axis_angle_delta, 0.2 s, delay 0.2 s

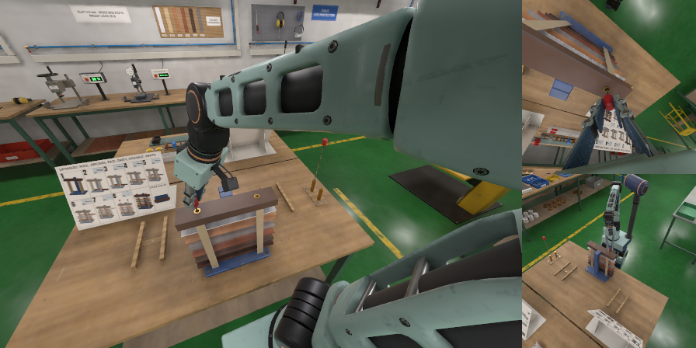R 362 169 374, 28 31 -91, -74 67 0, 20. Base. Head -20 39. Camera 1 106 718, 73 -26 -63, -33 -94 0

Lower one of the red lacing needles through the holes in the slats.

position: 0.0 0.0 -2.5; gripper: 1.1
base: 0.0 0.0 0.0
